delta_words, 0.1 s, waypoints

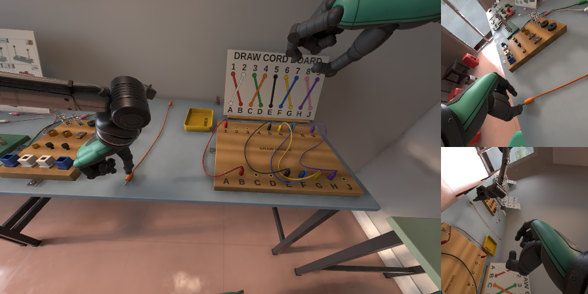R 142 63 276, -25 79 56, -95 -32 3, 14, tips 17 27 107, 17 67 108, 6 43 74, -10 40 66, -22 39 60. L -236 308 229, 0 100 1, 100 0 -2, 12, tips 16 -28 124, 15 -65 125, 6 -43 74, -10 -40 66, -21 -39 60. Base. Camera 1166, 4 68 73, 100 -6 0

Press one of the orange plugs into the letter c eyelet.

R right 0 open 1t500500500m500500499r500500500l500500500 L down 40 away 8 tipaway 0 close 1t500500500i500501500m500500500r500500500l500500500 B500500500
